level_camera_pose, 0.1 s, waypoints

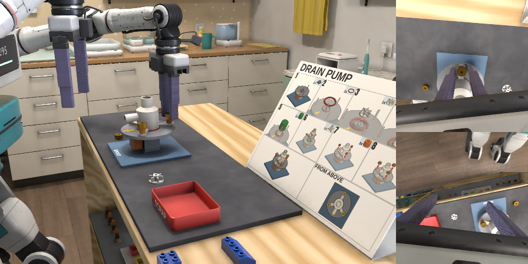R -267 198 854, 0 100 0, -4 0 100, 128. L -79 302 1059, 0 100 0, 58 0 -81, 31. Camera 416, 0 32 95, 100 0 0
R433550464500600500496500600128 L480576515500600500558500419031

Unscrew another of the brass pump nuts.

L480576515500600500483500401031
